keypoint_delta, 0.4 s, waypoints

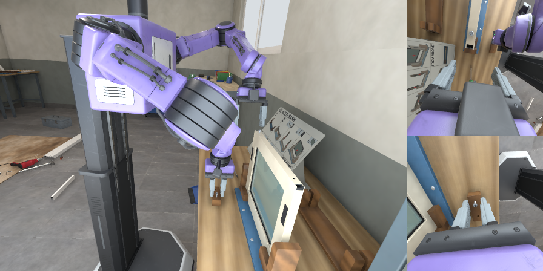R 73 448 591, 0 100 0, -100 0 -1, 26. L 177 214 690, 1 97 -26, -100 0 -1, 85. Base. Camera 496, 2 37 93, 100 -5 0

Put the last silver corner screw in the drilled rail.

R500501500474499500526499501 L500500500 B500500500
